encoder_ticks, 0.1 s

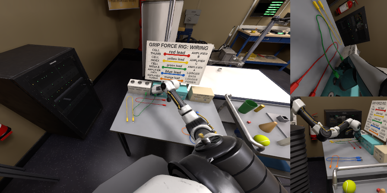R joints 18 37 87 56 -63 -68, 550 -433 53, 39 -27 -88, 58 81 1, 14, tips 15 27 124, 15 68 125, 7 44 70, -10 41 62, -22 40 57. Torso joints 396. Base. Camera 68 -46 650, 61 -35 -71, -50 -87 0
2258,2474,3037,2684,1326,1273,14,15,27,124,15,68,125,7,44,70,-10,41,62,-22,40,57,396,0,0,2048

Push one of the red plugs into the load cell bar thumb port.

2208,2501,3120,2652,1341,1373,15,15,26,124,15,68,125,6,45,72,-10,41,64,-22,40,57,396,0,0,2048
